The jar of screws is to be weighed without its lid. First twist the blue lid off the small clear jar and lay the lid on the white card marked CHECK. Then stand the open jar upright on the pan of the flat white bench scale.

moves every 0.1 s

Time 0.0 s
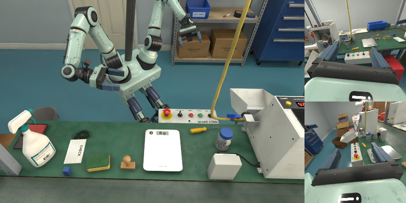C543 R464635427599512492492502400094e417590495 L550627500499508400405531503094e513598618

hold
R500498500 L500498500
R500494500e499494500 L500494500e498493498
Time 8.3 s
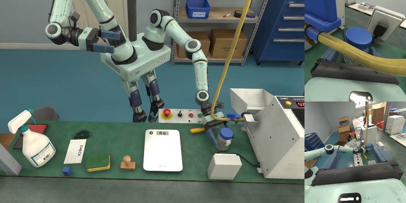C543 R464589427599512492492502400094e419543495 L581687381534534413407500464087e555637501

hold
L501500499500500500465
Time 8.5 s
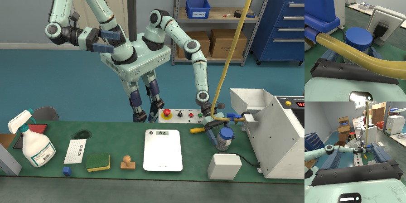C543 R464589427599512492492502400094e419543495 L581687381534534413407500463087e554637500

hold
hold
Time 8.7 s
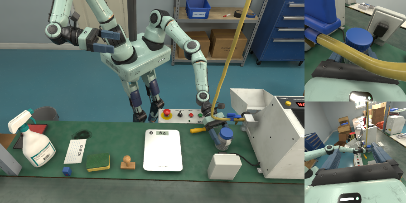C543 R464589427599512492492502400094e419543495 L581687381534534413407500463063e554637500

hold
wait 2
R504505496501500504500 L496496504498499499500
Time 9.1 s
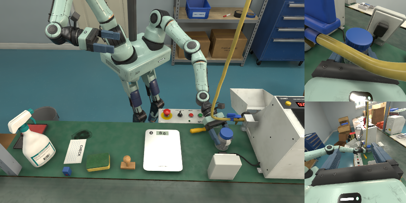C543 R464589427599512492492502400094e419543495 L581687381534534413407500463063e554637500

R509512492502500509496 L490492507497499499500
R515520486504500515500 L482489508496500499500
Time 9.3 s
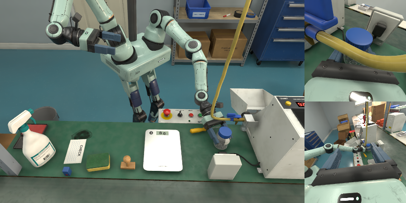C543 R465591426598517492492503400090e419543494 L580686382535533412407500463063e555637501

R520526483505500519497 L474489506496502499500
R522530479506500522500 L468491503496504499500
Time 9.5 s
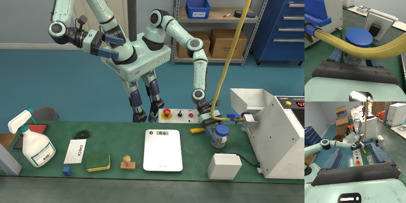C543 R469595423596527493492505400087e420543493 L576684383534531411407500464063e558636503

R524533478507500523497 L464492501497505499500
R524533477507500524500 L462493499497506499500
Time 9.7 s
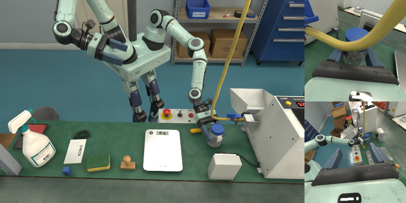C543 R472600420592539495491508401084e422543490 L570683383532529410406500466063e559635504

R524533478507501525497 L462494499498506499500
R523533478507501525500 L462494500499507500500
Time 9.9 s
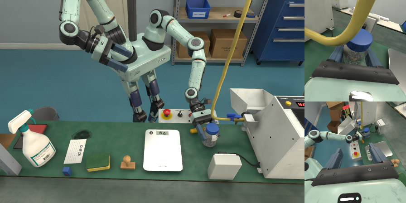C543 R476606416586552497490510401081e424543487 L564682383529528409405500470063e559635504

R523533478506501525500 L462493501501507500500
R523533478506500524500 L464490504504507501500
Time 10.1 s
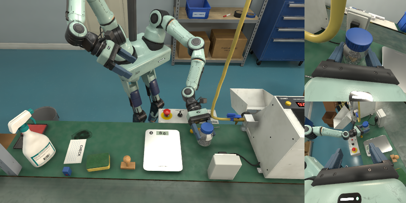C543 R480611413578563499488513401081e426544483 L558681383526528408404500473063e559634504

R523533478506500524496 L465489506507507502500
R523533479507500524500 L467487510511506502500
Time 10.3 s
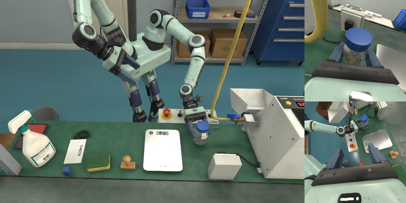C543 R483616410569572501487514402077e429545478 L553679384522532408403500477063e560631503

R524534480507501525500 L467488513513506503500
R524535481507501525500 L462488515513507502500
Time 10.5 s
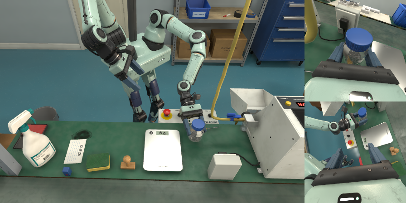C543 R487621406559581505485517403077e433546472 L548677386519539410402500480063e560625503

R525535482506501525497 L456489516511508502500
R525536483506500525507 L447490516509509501500
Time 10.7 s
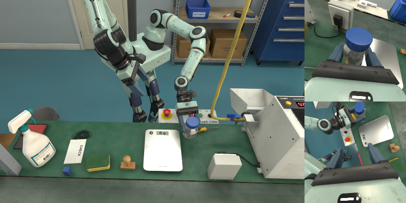C543 R491627404547588508482518403074e438548467 L541675388514544411401500484063e560619502

R525537484506500525500 L442490516507509501500
R525538485507500525500 L439491515506509501500
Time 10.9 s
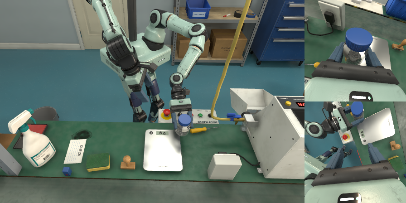C543 R495633401535593511480519404074e444552461 L531674391510548413401500489063e559615502

R526539486507501524500 L438491515505509500500e484479491
R526538488506500524500 L440492514504509500500e483481490
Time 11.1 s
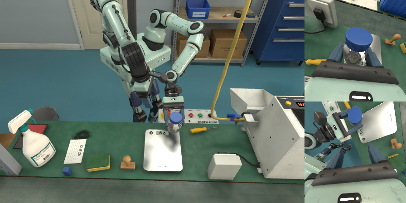C543 R499639399523596515477520405074e452556455 L522672393505550414400500494063e557612500

R525537489506500522500 L444492513504509500500
R521531492505500519500 L454493511503507500500
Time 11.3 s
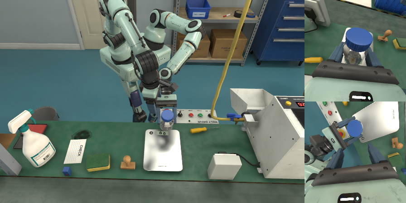C543 R503644397511598518475520405074e461562450 L513671395501552414400501499063e554609499

R517525494504500515500 L465495509503505501500
L479497505
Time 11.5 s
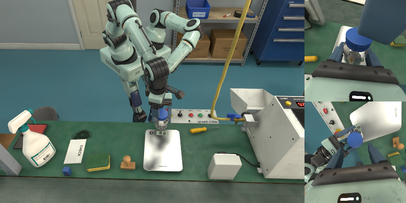C543 R505648396503598521473520406074e468567447 L507671396499553415400500501063e552607498

R506508498 L489498503501502500500
L496499501500501500500
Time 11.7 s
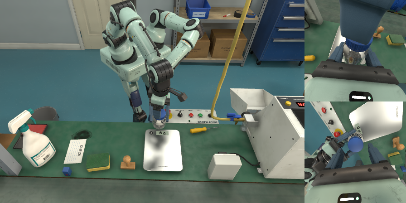C543 R506649396500598521473520406074e470570446 L506670397498553415400500502063e551606497

hold
R500500500
hold
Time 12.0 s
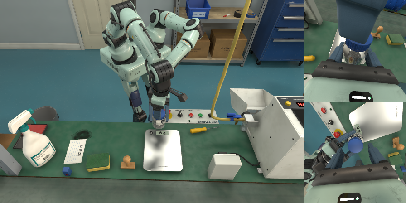C543 R506650396500598521473520406074e471570446 L506670397498553415400500503063e551606497

R500501501
R499506501
R499513502
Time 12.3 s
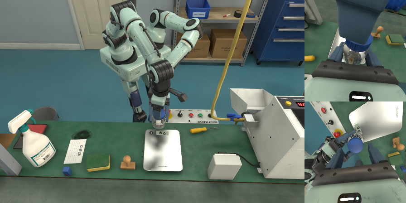C543 R506650396500598521473520406074e471570446 L506670397498553415400500503063e551606497

R499518503
R499520504
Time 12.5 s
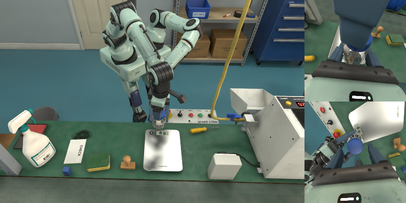C543 R506653396500598521473520406074e471570446 L506670397498553415400500503063e551606497

R500518504
R499515504
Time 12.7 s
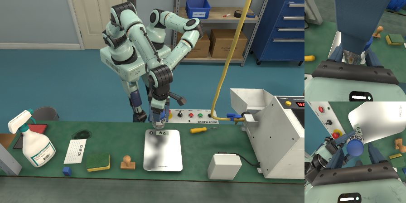C543 R506656397500598521473520406074e471571445 L506670397498553415400500503063e551606497

R500510502
hold
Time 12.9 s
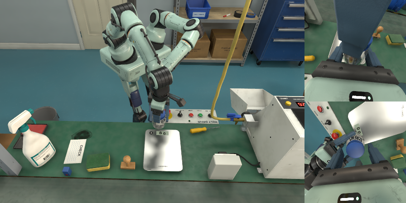C543 R506658398500598521473520406074e471571445 L506670397498553415400500503063e551606497

hold
R500501500500500500468
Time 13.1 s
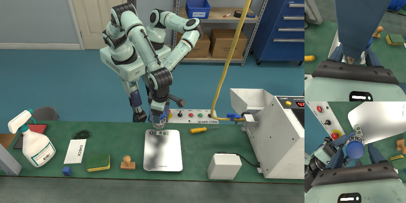C543 R506658398500598521473520406074e471571445 L506670397498553415400500503063e551606497

hold
hold
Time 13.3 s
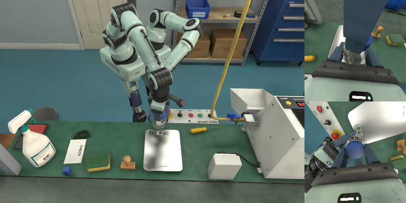C543 R506658398500598521473520406052e471571445 L506670397498553415400500503063e551606497

hold
R500500500500499500500
R500500500500492499500
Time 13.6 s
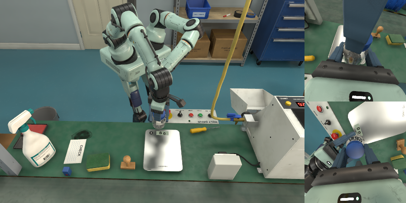C543 R506658398500598521473520406052e471571445 L506670397498553415400500502063e551606497

R500500500500481496500
R499500500500462492500
